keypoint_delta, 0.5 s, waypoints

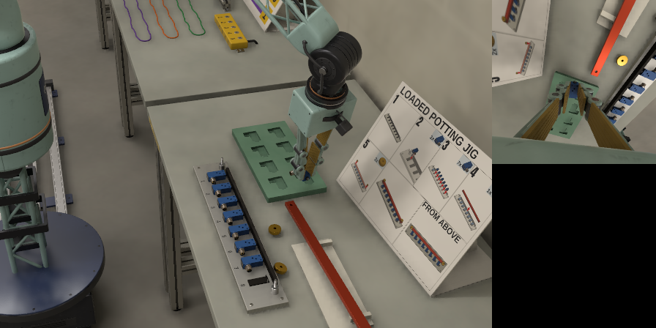R 164 1011 1329, -9 98 20, -87 2 -50, 20. Base. Camera 1957, 1 60 80, 100 -2 0

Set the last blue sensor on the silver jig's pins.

R463500382460502476506501464 B500500500
